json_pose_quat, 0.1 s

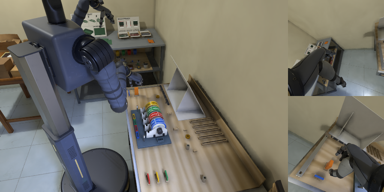R 487 -19 116, 11 13 -98, 79 -61 0, 35, tips 15 12 124, 15 81 125, 6 44 75, -10 40 66, -22 39 60. L 528 295 481, 0 0 -100, -100 0 0, 96, tips 15 12 123, 21 -106 124, 4 -106 125, -13 -107 122, -28 -104 102. Base. Camera -305 -808 891, 58 53 -62, 67 -75 -1
{"right": {"position": [0.487, -0.019, 0.116], "rotation": [0.036, -0.894, -0.439, -0.079], "gripper": 0.035, "thumb": [0.015, 0.012, 0.124], "index": [0.015, 0.081, 0.125], "middle": [0.006, 0.044, 0.075], "ring": [-0.010, 0.040, 0.066], "little": [-0.022, 0.039, 0.060]}, "left": {"position": [0.528, 0.295, 0.481], "rotation": [0.001, 0.707, -0.707, 0.000], "gripper": 0.096, "thumb": [0.015, 0.012, 0.123], "index": [0.021, -0.106, 0.124], "middle": [0.004, -0.106, 0.125], "ring": [-0.013, -0.107, 0.122], "little": [-0.028, -0.104, 0.102]}, "base": [0.000, 0.000, 0.000]}

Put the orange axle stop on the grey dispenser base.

{"right": {"position": [0.487, -0.019, 0.110], "gripper": 0.036, "thumb": [0.015, 0.013, 0.124], "index": [0.015, 0.082, 0.125], "ring": [-0.010, 0.040, 0.067]}}
